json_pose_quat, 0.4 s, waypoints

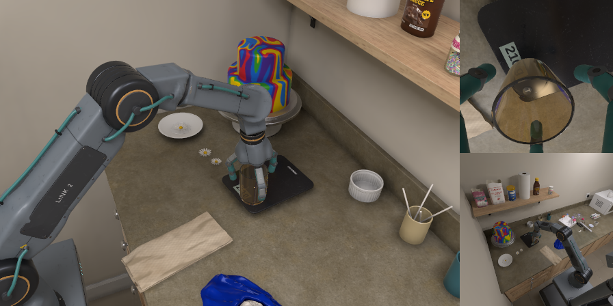R 657 136 82, 12 3 -99, 74 -67 7, 102, tips 0 -61 147, 50 29 147, -50 29 147. Camera 253 -604 844, 32 71 -62, 92 -40 1
{"arm": {"position": [0.657, 0.136, 0.082], "rotation": [0.009, 0.912, 0.406, 0.060], "gripper": 0.102, "thumb": [0.000, -0.061, 0.147], "index": [0.050, 0.029, 0.147], "middle": [-0.050, 0.029, 0.147]}}

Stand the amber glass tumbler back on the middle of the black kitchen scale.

{"arm": {"position": [0.657, 0.136, 0.083], "gripper": 0.090, "thumb": [0.000, -0.056, 0.147], "index": [0.044, 0.025, 0.147], "middle": [-0.044, 0.025, 0.147]}}
